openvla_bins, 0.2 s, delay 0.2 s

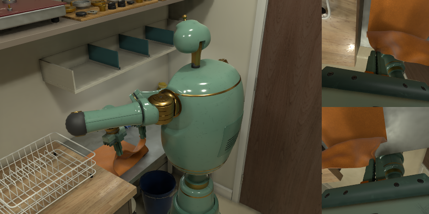R -92 151 1665, 10 94 33, 61 -32 73, 4. L -198 219 1540, 19 89 42, 61 -45 66, 2. Base. Camera 1919, -1 -88 -48

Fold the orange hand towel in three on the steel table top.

120 134 139 128 129 126 12 119 134 139 127 129 127 0 128 128 128
